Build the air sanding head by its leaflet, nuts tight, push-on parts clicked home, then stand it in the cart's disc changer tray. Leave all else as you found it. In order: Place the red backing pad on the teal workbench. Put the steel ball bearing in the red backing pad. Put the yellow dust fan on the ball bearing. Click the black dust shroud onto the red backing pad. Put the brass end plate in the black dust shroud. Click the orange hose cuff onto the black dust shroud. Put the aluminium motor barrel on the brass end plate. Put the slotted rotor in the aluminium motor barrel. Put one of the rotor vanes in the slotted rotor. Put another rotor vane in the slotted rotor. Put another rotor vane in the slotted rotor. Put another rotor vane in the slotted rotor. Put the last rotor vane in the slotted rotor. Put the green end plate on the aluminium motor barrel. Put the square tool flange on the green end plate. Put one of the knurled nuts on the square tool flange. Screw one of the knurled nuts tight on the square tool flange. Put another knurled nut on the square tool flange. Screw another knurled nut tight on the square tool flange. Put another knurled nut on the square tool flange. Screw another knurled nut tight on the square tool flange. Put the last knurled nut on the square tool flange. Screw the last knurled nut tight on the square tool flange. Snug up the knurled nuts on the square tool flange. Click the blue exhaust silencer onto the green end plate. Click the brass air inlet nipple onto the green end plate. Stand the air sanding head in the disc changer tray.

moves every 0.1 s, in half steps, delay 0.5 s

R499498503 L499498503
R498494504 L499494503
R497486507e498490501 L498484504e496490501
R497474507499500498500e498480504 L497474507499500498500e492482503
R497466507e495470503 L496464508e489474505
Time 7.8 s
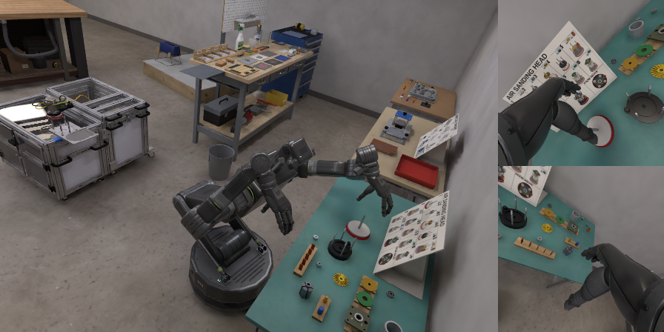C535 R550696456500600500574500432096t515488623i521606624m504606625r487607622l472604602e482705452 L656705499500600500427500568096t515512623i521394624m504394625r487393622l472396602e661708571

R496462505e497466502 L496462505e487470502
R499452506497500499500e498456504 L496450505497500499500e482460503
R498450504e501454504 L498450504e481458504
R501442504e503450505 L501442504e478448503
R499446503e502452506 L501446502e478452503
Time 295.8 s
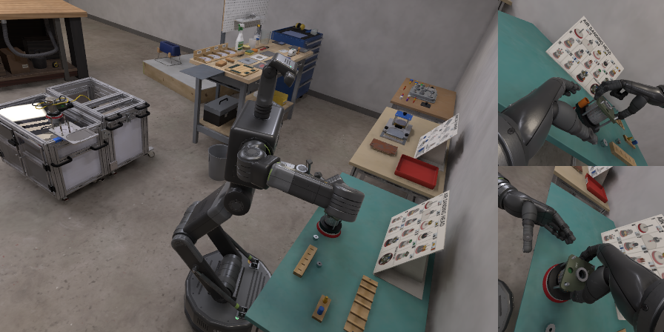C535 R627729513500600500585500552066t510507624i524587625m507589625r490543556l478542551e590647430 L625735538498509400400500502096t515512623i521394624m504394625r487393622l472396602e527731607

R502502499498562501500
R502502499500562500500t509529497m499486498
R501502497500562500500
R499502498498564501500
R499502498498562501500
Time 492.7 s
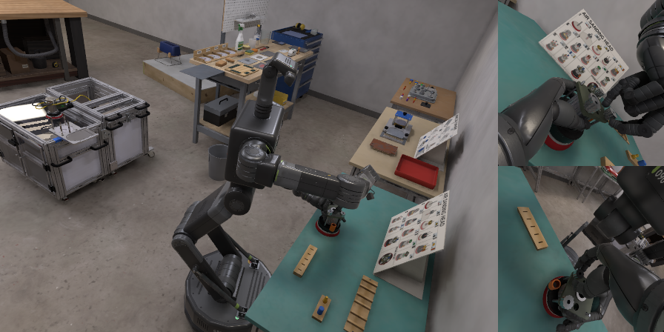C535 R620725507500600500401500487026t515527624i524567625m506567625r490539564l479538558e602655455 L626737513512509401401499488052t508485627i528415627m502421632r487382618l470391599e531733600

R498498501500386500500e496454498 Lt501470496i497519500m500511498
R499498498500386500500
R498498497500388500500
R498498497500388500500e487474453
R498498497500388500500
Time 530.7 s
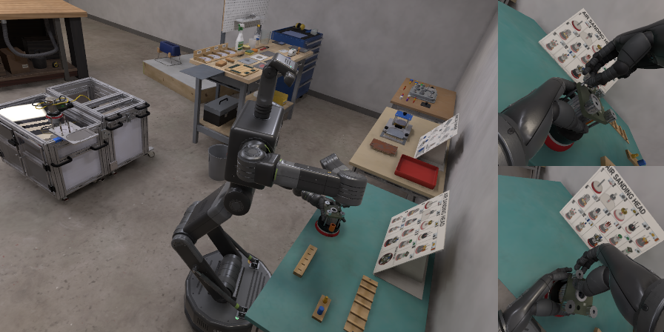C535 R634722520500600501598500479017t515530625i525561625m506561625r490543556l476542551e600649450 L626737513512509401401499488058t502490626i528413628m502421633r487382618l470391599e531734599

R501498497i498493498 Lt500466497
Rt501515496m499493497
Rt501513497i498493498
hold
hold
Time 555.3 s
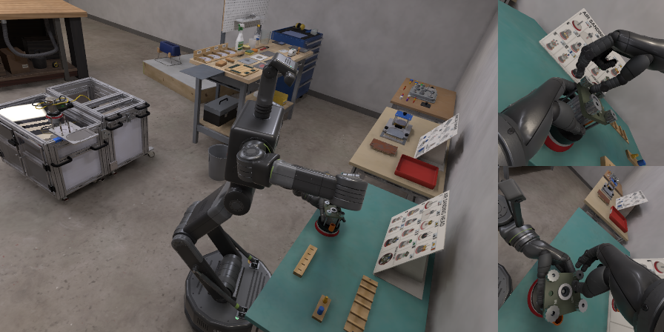C535 R633724521500600500553500585026t515527625i524568626m506568625r490540566l478539559e593642435 L626737513512509401401498488058t496491624i529414628m502422633r487382618l470391599e531733599

R499500498498504501500t500505499i499497499m500498500r500501500l501500500
R497500499498524501500t500510497i499494498m500495498e500522493
R498500501500546500500t501519494i498490497m500491497r500500498l501501498e497550485
R500502500500558500500t503525491i497487496m499488495r500500497
R502502499500570500500t504523493i498489497m499489496l501500497
R502502499499590498500t504521493m499490496r500500497l501500498
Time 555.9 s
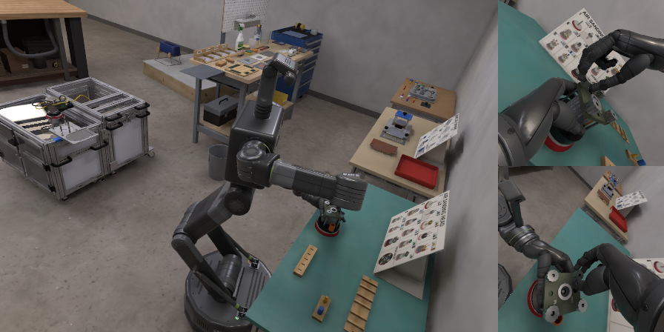C535 R633724521500600500553500585018t515530625i525562626m506563626r490540566l478539559e593642435 L626738513512509401401498488057t496491624i529414628m502422633r487382618l470391599e531733599

R502502499499604498500t504520494i498490497l501500498
R502502499500608500500t502504500i499499500m501498500r499500503l501500503
R502504499498610501500t502507499i499497499m501497499
R502504499498610501500t502512497i498494498m500495498r499501501l501500501
R500504500498610501500t503515496i498493498m500493498r500500497l501500497
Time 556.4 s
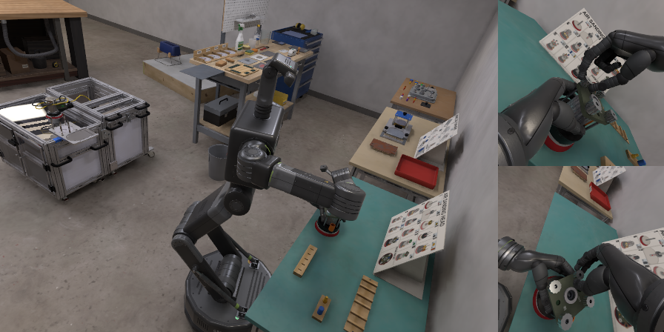C535 R633724521499600500583501556017t513530625i524561626m506563626r491540563l478540557e593651434 L626738513512509401401498488057t495491624i529414628m502422633r487382618l470391599e531733599

R500504500498610501500t503513496i499494498m500494498l501500497e517528591
R498504501498610501500t503513497m500495498r500500497l501500498
R498504501498608501500t503512497i499495498r500500497l501501498e505524577
R498504501498610501500t503514497i499494498l501501498e503496571
R498504501500610500500t503515496m500493498r500500497l501501498e503478568
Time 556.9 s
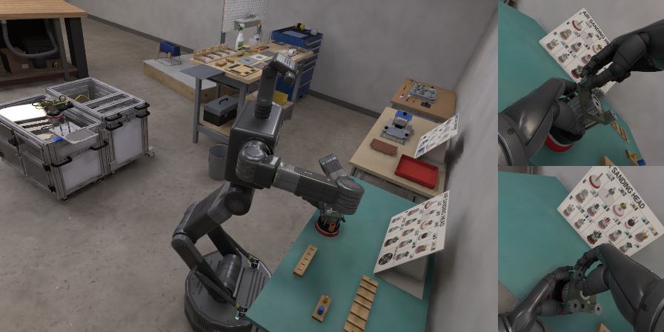C535 R633724521500600501593501463017t513530625i524561626m506563626r490540565l478539559e601659453 L626738513512509401401498488057t495491624i529414628m502422633r487382618l470391599e531734599

R498504501500588500500t503517495i498492497m499492497r500501497l500501498e500482546
R498502501501548502500l500501498
Rr499501498l500501498
Rt503518495i498490498m500491497r499501499
Rt503519494i498490497
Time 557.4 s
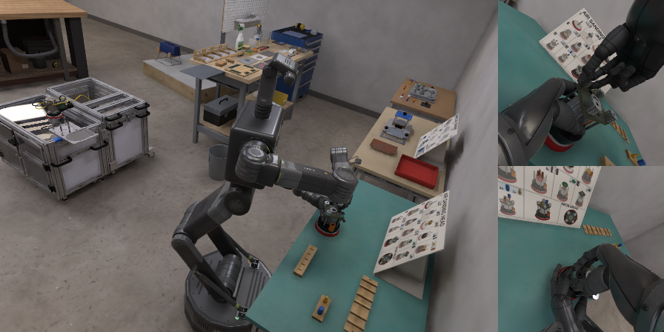C535 R634724521500600500519500402017t513530625i524561626m506563625r491540560l478540554e604664474 L626738513512509401401498488057t495491624i529414628m502422633r487382618l470391599e531733599

Rt503517495
Rt502510497i499496498m500496498r500500503l502498502
Rt502500499i499503499m500502499r500499506l502498506
Rt501495500i499505500m500504500r500500508l501499505
Rt501495500i499504500r500500506l501500505
Rl501499503
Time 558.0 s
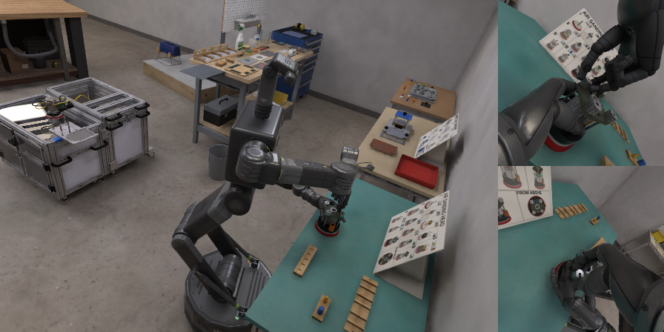C535 R634724521500600500479500402017t513531625i524562626m506563626r490541557l477542552e604661480 L626738513512509401401498488057t495491624i529414628m502422633r487382618l470391599e531734599

hold
hold
R501500497500480500500
R501500497500438500500e502492474
R498500497500406500500e500502451
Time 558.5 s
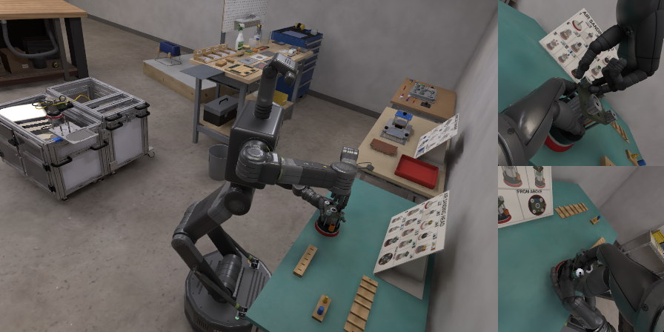C535 R633725521500600500479500402025t515527624i524567625m506567625r491540565l478540558e604661480 L626738513512509401401498488057t495491624i529414628m502422633r487382618l470391599e530734599

R498498497500392500500e497518432
R498498497500392500500e495506426 Li497520500
R499498498500394500500r499500500e495466430 Lt502468497
R499498498500394500500e491456424
R498498497500392500500e483470412 Li497521500
R498498497501392502500
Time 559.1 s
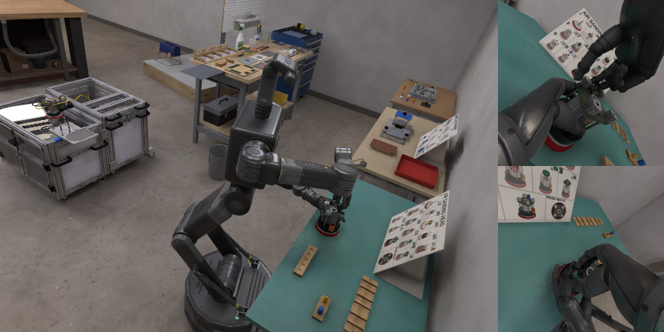C535 R633725521500600500518500402026t515526624i523567625m506567626r491540566l478539560e604661475 L626738513512509401401498488054t495488624i529414628m502424632r487382618l470391599e530734599

R499498498501392502500
R501498497503392501500
R501500497503394501500
R501500497503402501500
R501498497503420501500
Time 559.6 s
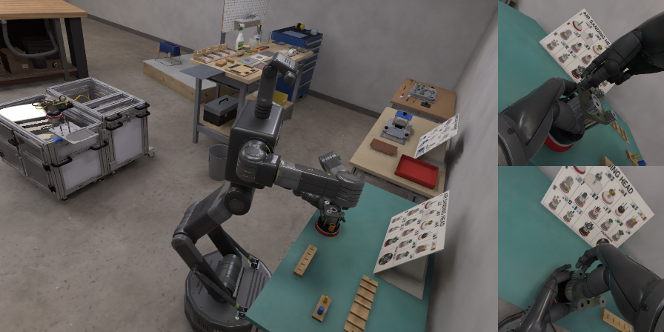C535 R633725521500600499592500461026t515526624i523567625m506567626r490540566l478539560e602656455 L626738513512509401401498488055t495488624i529414628m502423632r487382618l470391599e530733599

R503498498501436502500
R503498498501442502500 Lt502466497i497520500
R504498499502460499500
Re501488504
Lt502464497
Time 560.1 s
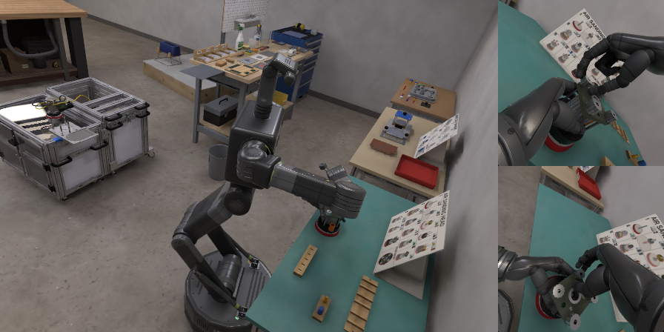C535 R632725521500600499584501555026t515527624i523567625m506567626r490540566l478539560e594649436 L626738513512509401401498488056t495489624i529414628m502423632r487382618l470391599e530733599

R500498500501500502500
hold
hold
Rt500501500i500499500m500498500
Rt500505500i500495500m500494500
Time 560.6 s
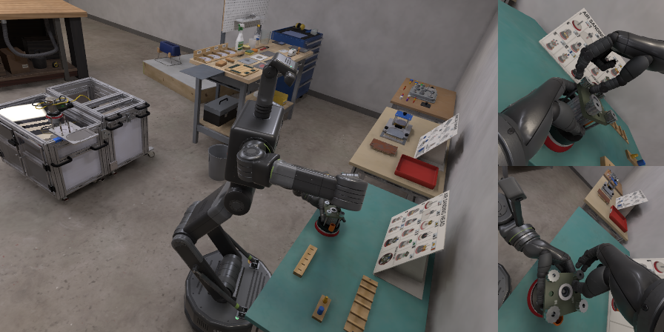C535 R633725521501600499553500585026t515527624i523567625m506567626r490540566l478539560e593642435 L626737513512509401401498488058t495491624i529414629m502422633r487382618l470391599e531733600

hold
Rt500505500i500495500m500495500
Rt500505500i500496500
R499502498498518501500t501512497i499495498m500493497r500501499l501501499e499520491
R496502498498542501500t500503500i500498500m500497499r500501500l501500500e495546482
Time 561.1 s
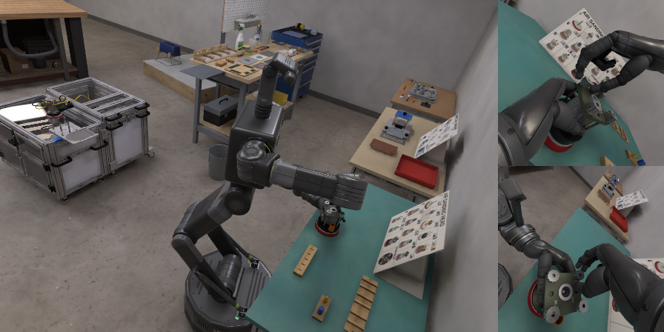C535 R633725521500600500553500585024t515527624i523567625m506566626r490540566l478539560e593642436 L626738513512509401401498488058t495491624i529414629m502422633r487382618l470391599e531733599

R498502497500556500500t501509498i500496499m500494498
R498502497500566500500t502519494i499491497m500489496r500501498l501500498
R499502498500582500500t501504499i500498499m500497498r500500501l501500500
R500502500500600500500t502511497i499494498m499493497r500500499l501500499
R500502500499610498500t502517495i498491498m499490496r500500497l501501498
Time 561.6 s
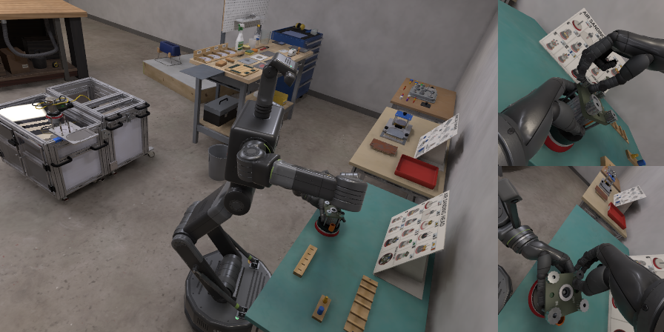C535 R633725521499600499560501580018t515530625i524562625m506563626r490540565l478539559e593643435 L626738513512509401401498488058t495491624i529414629m502422633r487382618l470391599e531733599

R500502500499610498500t503520494i498490497m499489496r500500497
R500502500498610501500r500500497l501501498
R500502500498610501500r500500497l501501498
R500502500498612501500t503519494i498491497m500491496l501501498
R499502498500610500500t503518495r500500497l501501498e512530587
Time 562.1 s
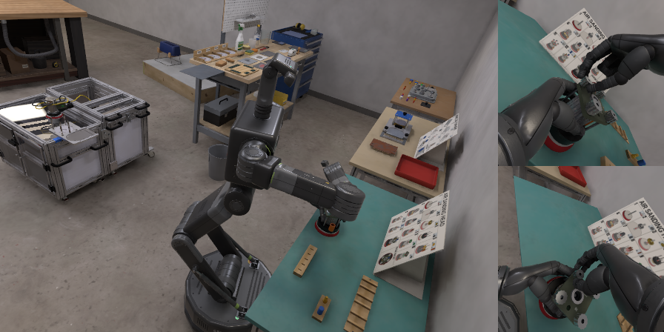C535 R633725521499600500598501519017t514531625i525562625m506563626r490540565l478539559e596654438 L626738513512509401401498488058t495491624i529414629m502422633r487382618l470391599e531734599

R497502499500610500500t503517495i498492498m500492497r500500497l500501498
R497502499498610501500l500501498e504504573
R498502501498608501500t503516495i498493498r499501498l500501498e505478570
R498502501500600500500e503474557
R498502501501560502500t502515496m500493497r499501499
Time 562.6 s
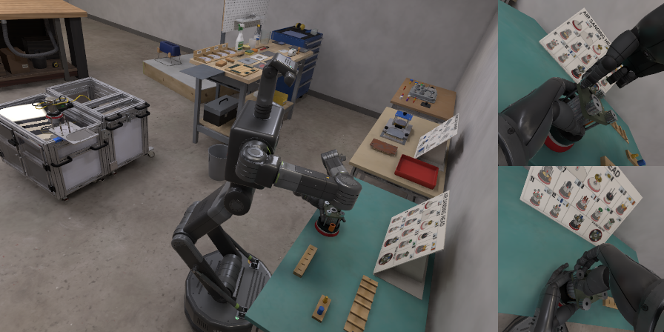C535 R633725521500600501569501427016t514530625i525561625m506562626r490540560l478541555e602662461 L626738513512509401401498488058t494491624i529414629m502422633r487382618l470391599e531734599

R498500501501522502500r500501499l501500499
Rm500492497
Rt502515496r500502499
Rm500492497
Rt502510497i499496498m500496498r499500502l502498502
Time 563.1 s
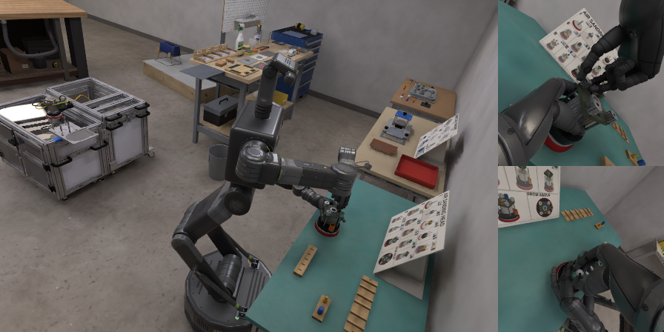C535 R633725521500600500482500402017t514531625i524562626m506563626r490541557l477542552e604662478 L626738513512509401401498488058t494491624i529414629m502422633r487382618l470391599e531734599

Rt501501499i499501499m500501499r499499506l501499504
Rt501496500i499505500m500504500r500498507l501498505
R499500498t501495500i499504500m500504500r500499506l501499505
Rr500500505
Rt500498500l502499503
hold
R501498497500490500500
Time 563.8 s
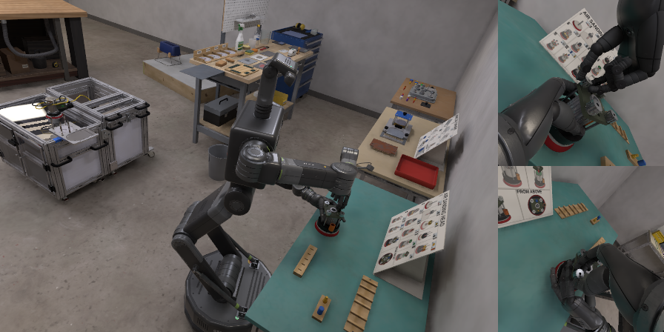C535 R633725521500600500479500402018t514531624i525563626m506564625r490541559l477541554e604662480 L626738513512509401401498488058t494491624i529415629m502422633r487382618l470391599e530733599

R501500497500452500500
R498500497500414500500e502494460 Lt502465497
R498498497500394500500e498514438 Lt501467497
R498498497502390499500e495520426
R499498498502390499500e495482426
